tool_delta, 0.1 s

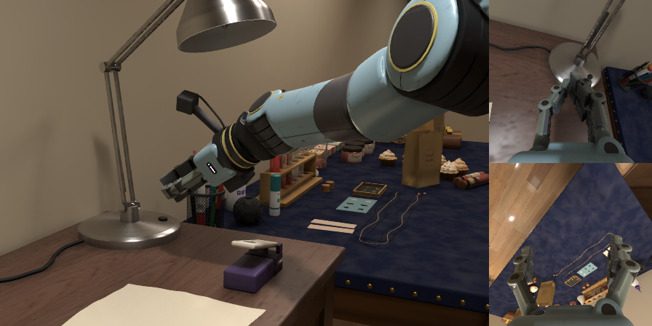R 534 95 1216, 0 100 0, -93 0 -37, 104. L -106 245 943, -67 53 52, 43 -29 85, 0. Camera 345, 0 21 98, 100 -2 0

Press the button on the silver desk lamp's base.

R500500500 L503512514500500500501
